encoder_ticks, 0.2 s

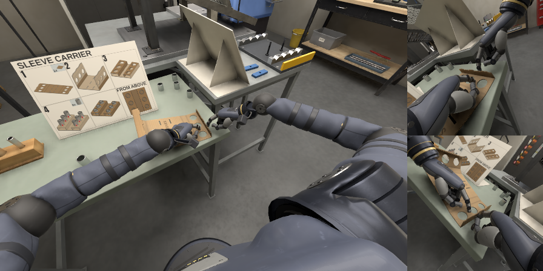R joints 8 71 -20 112 75 -44 5, 480 -317 12, 2 21 -98, 92 37 10, 0, tips 33 78 95, 25 106 122, 6 41 64, -10 37 59, -22 37 54. L joints 62 7 -86 86 34 -44 52, 501 -196 -7, 1 -29 -96, -72 66 -21, 0, tips 33 -78 95, 28 -111 121, 5 -40 64, -10 -38 59, -22 -37 55. Torso joints 676. Base. Camera 114 -38 533, 56 -30 -77, -48 -88 0
2138,2852,1818,3319,2903,1553,2103,0,33,78,95,25,106,122,6,41,64,-10,37,59,-22,37,54,2749,2122,1067,3031,2440,1547,2640,0,33,-78,95,28,-111,121,5,-40,64,-10,-38,59,-22,-37,55,676,0,0,2048

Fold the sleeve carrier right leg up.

2168,2826,1794,3328,2850,1520,2123,0,33,78,95,35,115,118,6,41,64,-10,38,58,-22,37,54,2756,2110,1054,3007,2476,1539,2621,0,33,-78,94,26,-96,125,5,-40,64,-10,-37,59,-22,-37,55,675,0,0,2048
